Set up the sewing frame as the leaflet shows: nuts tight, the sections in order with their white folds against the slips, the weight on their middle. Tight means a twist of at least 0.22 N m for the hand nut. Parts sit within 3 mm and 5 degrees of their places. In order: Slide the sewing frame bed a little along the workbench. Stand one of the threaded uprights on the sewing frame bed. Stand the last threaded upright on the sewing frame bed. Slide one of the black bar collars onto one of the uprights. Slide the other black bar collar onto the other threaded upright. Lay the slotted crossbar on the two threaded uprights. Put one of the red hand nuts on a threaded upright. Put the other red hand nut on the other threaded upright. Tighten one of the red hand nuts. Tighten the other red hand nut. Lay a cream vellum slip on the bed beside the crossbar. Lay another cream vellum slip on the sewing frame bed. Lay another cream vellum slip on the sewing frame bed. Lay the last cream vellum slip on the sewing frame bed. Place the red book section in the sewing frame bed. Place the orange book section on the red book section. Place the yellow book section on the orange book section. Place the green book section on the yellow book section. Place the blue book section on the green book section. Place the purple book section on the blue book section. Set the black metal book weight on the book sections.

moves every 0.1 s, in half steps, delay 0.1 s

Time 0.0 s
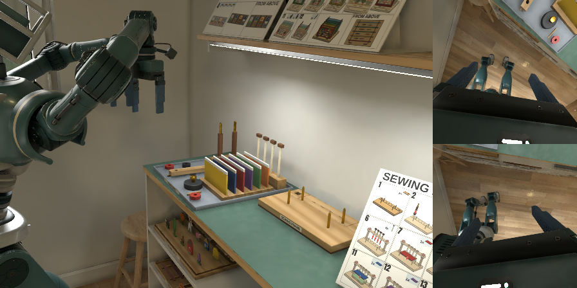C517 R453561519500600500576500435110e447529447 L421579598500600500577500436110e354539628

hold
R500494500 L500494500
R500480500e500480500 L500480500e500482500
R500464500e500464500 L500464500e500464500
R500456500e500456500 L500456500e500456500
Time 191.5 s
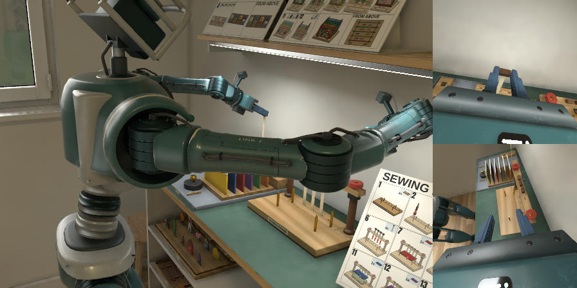C517 R585581496463561570588499547047e546557412 L545583615578547541546500411025e431560618

L507454405e560474490
L511456403
L517458405
L524462405501498498500
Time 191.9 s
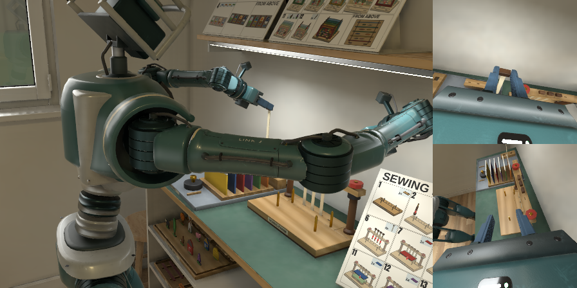C517 R585581496463561570588499547047e546558412 L547572594578547541546501411025e444555616

L531470406e593476463
L543476407e595476454
L551482409e596480442
L559490415e587482438
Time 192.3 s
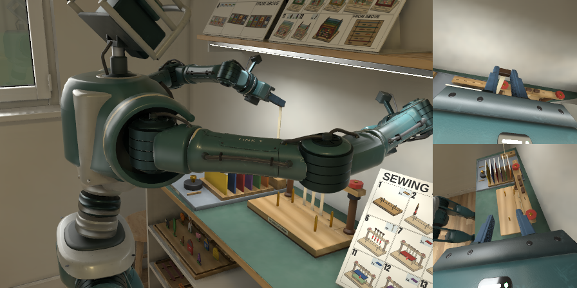C517 R585580496463561570588499547047e546557412 L554565573578547542547501412025e465550608

L565494417
L570494417
L569496419
L569498419501500498500e563496420
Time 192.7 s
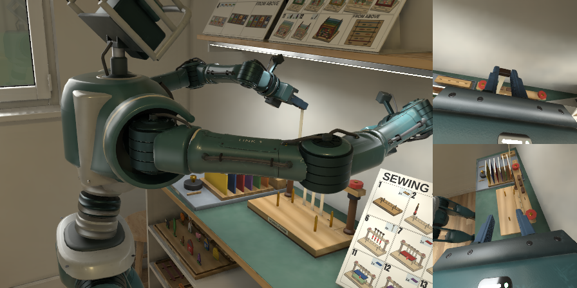C517 R585581496463561570588499547047e546558412 L568563555578547542548501412025e483547593

L567500421e557494415
L563504423e548494413
L556508432
L539510455
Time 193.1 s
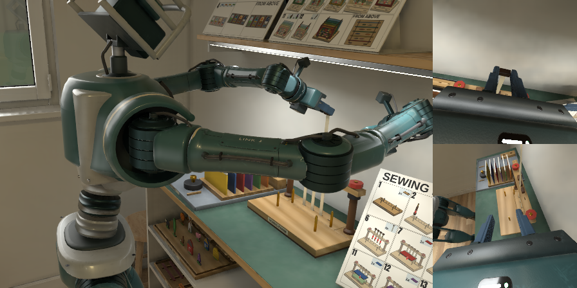C517 R585581496463561570588499547047e546558412 L583564537577546543548501412025e496546574

L522514477
L510508493
hold
L500502500
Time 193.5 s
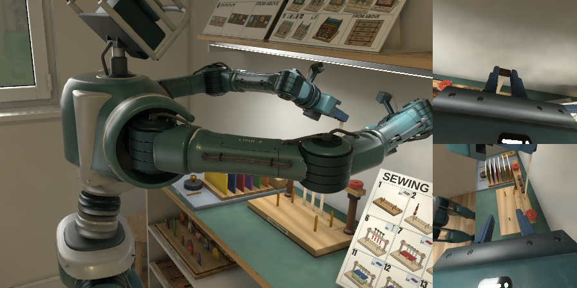C517 R585580496463561570588499547047e546558412 L589566531578546543548501412025e500548566

hold
hold
hold
L499506502
L500510503
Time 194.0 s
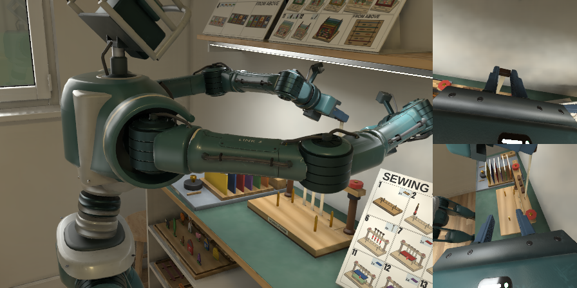C517 R585581496463561570588499547047e546558412 L589566531578546543548501412025e500548566

L500512503
L499512502
hold
L499502502
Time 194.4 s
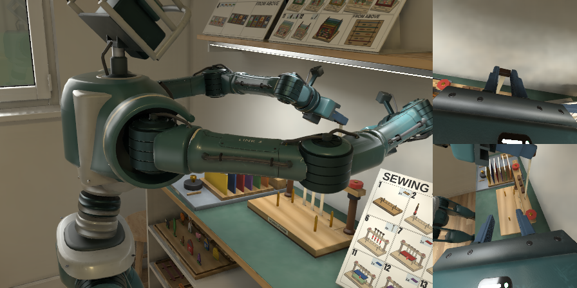C517 R585581496463561570588499547047e546558412 L589568531578546543548501412025e500549567

hold
L500500500
hold
L501502498
L500504500
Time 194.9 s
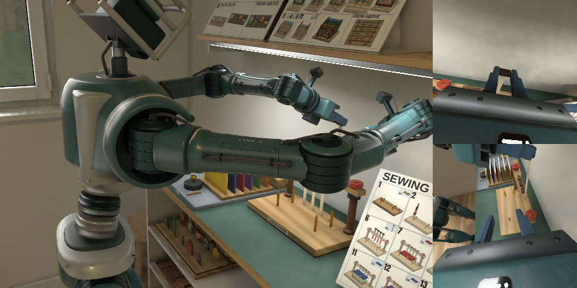C517 R585581496463561570588499547047e546558412 L588569531578546543548501412025e500549567

L500506500
L500508500
L501508498
L501506498
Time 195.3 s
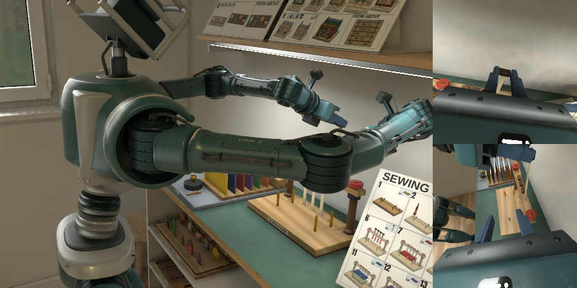C517 R585581496463561570588499547047e546558412 L589570531578546543548501412025e500550567

hold
hold
hold
L500510500
L500520500
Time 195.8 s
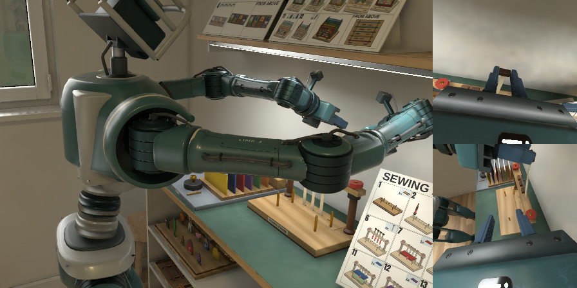C517 R585581496463561570588499547047e546558412 L589571531578546543548501412025e500550567

L500534500
L500546500e499518504
L500558500e499526504
L500566500e502534501
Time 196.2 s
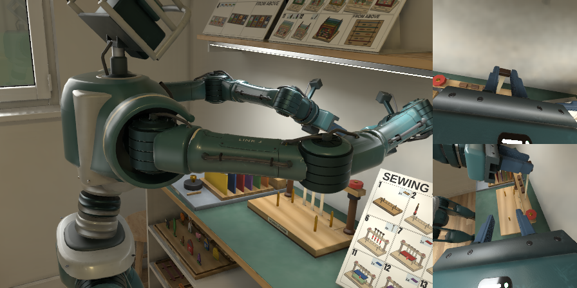C517 R585580496463561570588499547047e546558412 L589578531578546543548501412025e500554567

L502570501e499532502
L502570501
L502568501
L502560501498500499500
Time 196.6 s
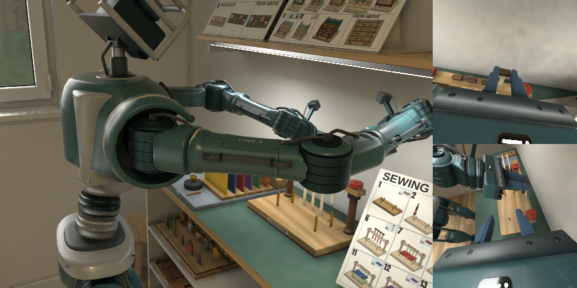C517 R585581496463561570588499547047e546558412 L589593531578546543548501412025e501561567

L500546500
L500530500
L500514500
L500504500
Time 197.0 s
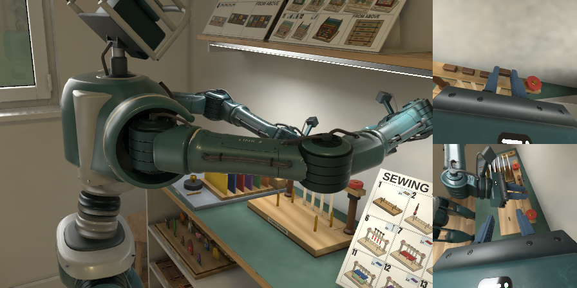C517 R585580496463561570588499547047e546558412 L589603531578546542548500412025e500567567

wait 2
L499502502
L499502502501500498500
hold
L500502500
